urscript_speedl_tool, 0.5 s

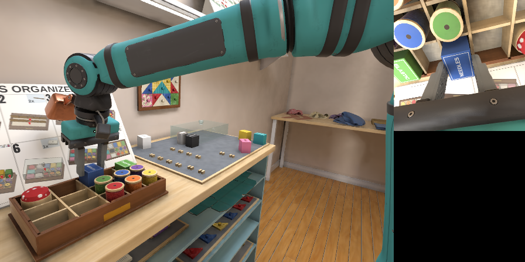R -251 211 475, -16 98 13, -62 0 -79, 38. Camera 1136, 1 22 97, 100 -4 0

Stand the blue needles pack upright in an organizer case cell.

speedl(in_tool([0.004, 0.000, 0.021, 0.00, 0.00, 0.00]), a=5)
rq_move(179)
